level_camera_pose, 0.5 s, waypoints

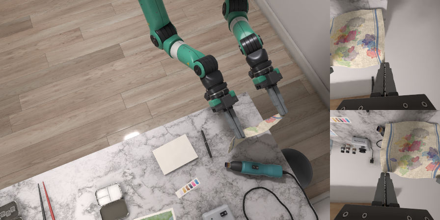R 239 784 200, 45 32 -84, 88 0 47, 2. L 391 784 280, 44 32 -84, 88 0 47, 1. Base. Camera 989, 0 94 34, 100 0 0
R560696300545532416588500547002 L598696320544532416588500547001 B500500500

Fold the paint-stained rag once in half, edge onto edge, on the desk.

R552708315544537418588500547000 L590708335544538418588501547002
